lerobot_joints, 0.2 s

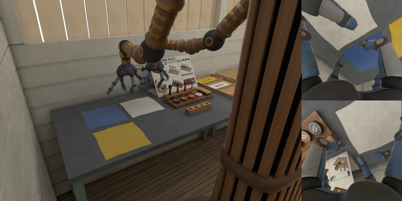R joints -14 34 -2 54 1 -88 1, 757 -54 150, 0 0 -100, 96 27 0, 56, tips 0 -38 179, 146 0 158, 0 38 179, -146 0 157. L joints -7 32 0 58 0 -89 17, 765 153 149, 0 0 -100, -99 -16 0, 56, tips 0 38 179, 145 0 159, 0 -38 179, -146 0 157. Torso joints 660. Base. Camera -375 646 640, 78 -46 -42, -51 -86 -1
{"right_j1.pos": -14.2, "right_j2.pos": 34.1, "right_j3.pos": -2.4, "right_j4.pos": 54.1, "right_j5.pos": 1.5, "right_j6.pos": -88.0, "right_j7.pos": 0.8, "right_grip.pos": 29, "right_thumb_x.pos": 0.0, "right_thumb_y.pos": -38.0, "right_thumb_z.pos": 179.2, "right_index_x.pos": 145.9, "right_index_y.pos": -0.2, "right_index_z.pos": 157.6, "right_middle_x.pos": 0.4, "right_middle_y.pos": 37.7, "right_middle_z.pos": 179.1, "right_ring_x.pos": -145.8, "right_ring_y.pos": 0.1, "right_ring_z.pos": 157.5, "left_j1.pos": -7.2, "left_j2.pos": 32.0, "left_j3.pos": -0.4, "left_j4.pos": 57.5, "left_j5.pos": 0.0, "left_j6.pos": -89.2, "left_j7.pos": 16.8, "left_grip.pos": 29, "left_thumb_x.pos": 0.0, "left_thumb_y.pos": 37.7, "left_thumb_z.pos": 178.9, "left_index_x.pos": 145.1, "left_index_y.pos": -0.1, "left_index_z.pos": 158.5, "left_middle_x.pos": 0.4, "left_middle_y.pos": -37.7, "left_middle_z.pos": 178.9, "left_ring_x.pos": -146.1, "left_ring_y.pos": 0.0, "left_ring_z.pos": 157.4, "t1.pos": 660.1, "forward.pos": 0.0, "left.pos": 0.0, "turn_left.pos": 0.0}

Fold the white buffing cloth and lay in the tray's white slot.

{"right_j1.pos": -14.3, "right_j2.pos": 33.9, "right_j3.pos": -2.3, "right_j4.pos": 54.9, "right_j5.pos": 1.4, "right_j6.pos": -88.5, "right_j7.pos": 0.8, "right_grip.pos": 29, "right_thumb_x.pos": 0.0, "right_thumb_y.pos": -38.0, "right_thumb_z.pos": 179.2, "right_index_x.pos": 146.6, "right_index_y.pos": -0.2, "right_index_z.pos": 157.4, "right_middle_x.pos": 0.4, "right_middle_y.pos": 37.8, "right_middle_z.pos": 179.0, "right_ring_x.pos": -145.5, "right_ring_y.pos": 0.1, "right_ring_z.pos": 157.8, "left_j1.pos": -7.4, "left_j2.pos": 31.8, "left_j3.pos": 0.0, "left_j4.pos": 58.3, "left_j5.pos": -0.1, "left_j6.pos": -89.7, "left_j7.pos": 16.7, "left_grip.pos": 29, "left_thumb_x.pos": 0.0, "left_thumb_y.pos": 37.7, "left_thumb_z.pos": 178.9, "left_index_x.pos": 146.5, "left_index_y.pos": -0.1, "left_index_z.pos": 157.8, "left_middle_x.pos": 0.4, "left_middle_y.pos": -37.8, "left_middle_z.pos": 178.9, "left_ring_x.pos": -145.7, "left_ring_y.pos": 0.0, "left_ring_z.pos": 157.9, "t1.pos": 635.3, "forward.pos": 0.0, "left.pos": -0.1, "turn_left.pos": 0.0}
